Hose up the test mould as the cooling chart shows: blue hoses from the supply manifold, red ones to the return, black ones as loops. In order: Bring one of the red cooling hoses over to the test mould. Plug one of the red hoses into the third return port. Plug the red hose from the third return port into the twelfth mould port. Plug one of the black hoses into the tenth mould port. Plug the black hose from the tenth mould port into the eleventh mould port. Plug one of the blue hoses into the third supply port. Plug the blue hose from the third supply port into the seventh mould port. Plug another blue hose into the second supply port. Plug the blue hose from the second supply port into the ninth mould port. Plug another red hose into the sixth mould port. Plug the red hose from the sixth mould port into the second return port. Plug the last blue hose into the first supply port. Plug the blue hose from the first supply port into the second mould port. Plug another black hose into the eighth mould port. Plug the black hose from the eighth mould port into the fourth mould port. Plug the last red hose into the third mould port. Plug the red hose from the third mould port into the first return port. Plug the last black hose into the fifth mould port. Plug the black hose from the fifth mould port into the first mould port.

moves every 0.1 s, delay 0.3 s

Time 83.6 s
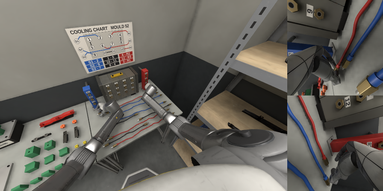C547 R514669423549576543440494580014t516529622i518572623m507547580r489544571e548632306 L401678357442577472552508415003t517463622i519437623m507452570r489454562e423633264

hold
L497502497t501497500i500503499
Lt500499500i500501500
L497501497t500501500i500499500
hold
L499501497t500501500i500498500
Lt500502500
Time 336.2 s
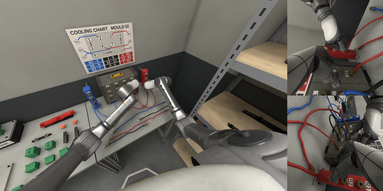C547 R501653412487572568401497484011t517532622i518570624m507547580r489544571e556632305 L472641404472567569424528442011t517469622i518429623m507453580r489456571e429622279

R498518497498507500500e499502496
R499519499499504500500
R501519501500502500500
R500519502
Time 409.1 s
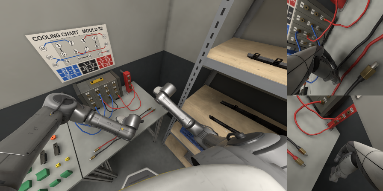C547 R526653384529593521439501579008t517534622i518568623m506547580r489544572e580635290 L451677326466592480559504419000t518462622i519440624m507451569r488453561e408581301

R482505487502500497500 L496496503500512500500
R482505487502500497500 L497496504500513500500
R482506487502500498500 L498497504500513500500
R482506488502500498500 L498496505500513500500
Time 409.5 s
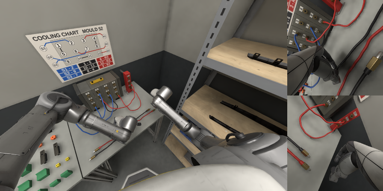C547 R520655380531592524439500579008t517534622i518568623m506547580r489544572e577638288 L448676326463591483548503412000t518462622i519440624m507451569r488453561e405578301

R483507488502500498500 L498496504500513499500
R484509488502500498500 L497497504500513499500e493488501
R485512488502500498500 L498497504500513499500t500494498
R486513489502500499500 L498496505500513500500
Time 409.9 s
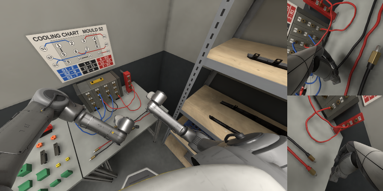C547 R513658375534590526439500579008t517534622i518568623m506547580r489544572e572640285 L448675329460591490531503405000t518462622i519440624m507451569r488453561e403574302

R486513490502500499500 L498495505499513500500
R486513490503500499500 L498496505499513500500r500501501
R486513490 L498496504500512499500e488495495
R488512491502500499500 L498497503500511499500e485500493
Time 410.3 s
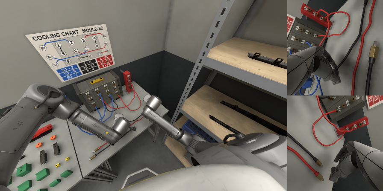C547 R507662371537588529439499579008t517534622i518568623m506547580r489544572e568643282 L447673331460591498513503401000t518462622i519440624m507451569r488453561e401569302

R489510492502500499500 L498497503500510499500
R493508494 L498498502500508500500r500500499
R495504496501500499500 L499498503500505500500
R498502497 L500499501
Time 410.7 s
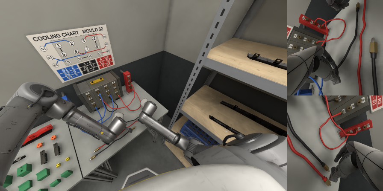C547 R502668368538587531439498579008t517534622i518568623m506547580r489544572e564645278 L446673333460592504495502400000t518462622i519440624m507451569r489454562e396567300

R499500498
hold
hold
R500504497500498501500t500501500r500500499
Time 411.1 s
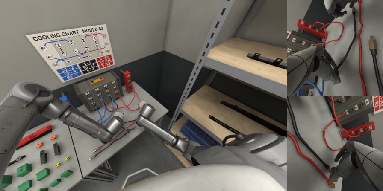C547 R500670366539586533439498579008t517534622i518568623m506547580r489544572e563645276 L445672334460592507487502401000t518462622i519440624m507451569r489454561e394566300

R501509495500496501500t500504499i500497499m500500499
R501513493500496500500t500501500i500499500m501500500
R501511494500496500500t500502500i500498500
R500507496t500505498i501495498m500500498r500500498
Rt500501500i500499500m499500501r500500501
